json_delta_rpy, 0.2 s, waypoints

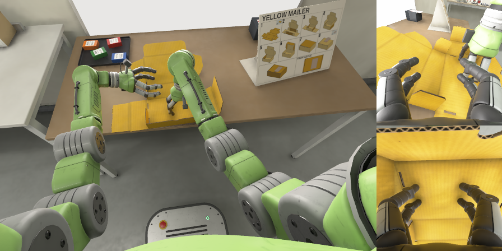R 563 -47 757, 1 1 -100, -3 100 1, 79, tips 18 -47 146, 18 47 147, -18 48 147, -18 -48 146. L 656 58 839, 17 -91 -38, -97 -21 8, 81, tips 19 48 146, 18 -48 146, -18 -48 147, -18 49 147. Base. Camera 95 -8 1422, 49 -7 -87, -13 -99 0

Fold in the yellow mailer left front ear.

{"right": {"position": {"x": -1.7, "y": -1.8, "z": -14.1}, "rotation": {"roll": -0.3, "pitch": 0.6, "yaw": -0.2}, "grip": 0.66, "thumb": {"thumb_x": 0.0, "thumb_y": -0.2, "thumb_z": 0.0}, "index": {"index_x": 0.0, "index_y": 5.0, "index_z": 1.0}, "middle": {"middle_x": 0.0, "middle_y": -0.4, "middle_z": 0.2}, "ring": {"ring_x": 0.0, "ring_y": -5.8, "ring_z": 0.6}}, "left": {"position": {"x": 11.6, "y": -2.9, "z": -22.0}, "rotation": {"roll": 1.1, "pitch": 0.3, "yaw": 0.7}, "thumb": {"thumb_x": 0.0, "thumb_y": 0.1, "thumb_z": 0.0}, "index": {"index_x": 0.0, "index_y": 0.5, "index_z": 0.0}, "middle": {"middle_x": 0.0, "middle_y": 0.6, "middle_z": 0.2}, "ring": {"ring_x": 0.0, "ring_y": -0.2, "ring_z": 0.0}}}
